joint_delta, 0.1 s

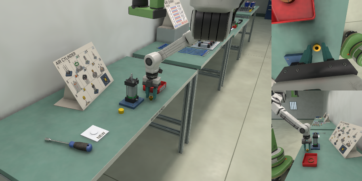R joints 62 78 -126 67 -88 52 77, 783 -236 26, 0 0 -100, -93 -36 0, 34. Torso joints 567. Base. Camera -52 676 684, 65 -61 -45, -68 -73 1

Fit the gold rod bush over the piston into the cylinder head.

R500500500500500500500466 B500500500
